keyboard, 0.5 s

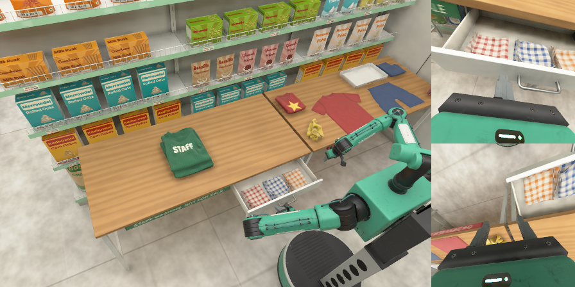R 793 1398 1044, 5 96 27, -95 13 -27, 63. L 456 1595 788, -34 60 72, 90 0 43, 0. Base. Camera 2359, 3 77 63, 100 -4 0

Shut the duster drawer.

R> d9 r3 w4 i1 e1 x4 L> a1 f23 w2 i4 j2
